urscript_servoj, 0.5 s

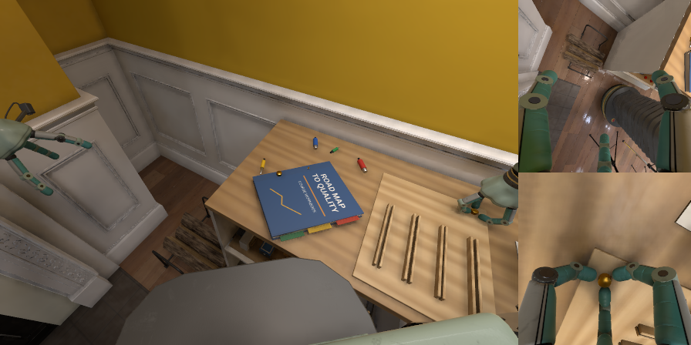R joints 18 72 -15 59 105 -102 -129, 347 -706 7, 0 0 -100, -71 70 0, 26, tips 0 -21 132, 18 10 132, -18 11 132. L joints 85 56 -79 54 -106 107 -107, 576 447 167, 11 -40 -91, 29 -86 42, 142, tips 0 82 147, 71 -41 147, -71 -41 147. Torso joints 356. Base. Head -9 49. Camera 102 -12 588, 65 -10 -75, -15 -99 0
servoj([0.3206, 1.2629, -0.2574, 1.0332, 1.8385, -1.7874, -2.2448]) # right
rq_move(208) # right
set_thumb([0.000, -0.021, 0.132]) # right
set_index([0.018, 0.010, 0.132]) # right
set_middle([-0.018, 0.011, 0.132]) # right
servoj([1.4838, 0.9737, -1.3713, 0.9429, -1.8561, 1.8640, -1.8737]) # left
rq_move(0) # left
set_thumb([0.000, 0.082, 0.147]) # left
set_index([0.071, -0.041, 0.147]) # left
set_middle([-0.071, -0.041, 0.147]) # left
set_torso([0.356])
set_base([0.000, 0.000, 0.0000])
set_head([-0.1484, 0.8501])

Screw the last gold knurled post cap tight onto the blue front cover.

servoj([0.3209, 1.2615, -0.2576, 1.0317, 1.8371, -1.7864, -2.2460]) # right
rq_move(229) # right
set_thumb([0.000, -0.016, 0.132]) # right
set_index([0.013, 0.007, 0.131]) # right
set_middle([-0.013, 0.008, 0.131]) # right
set_base([0.000, 0.000, -0.0001])
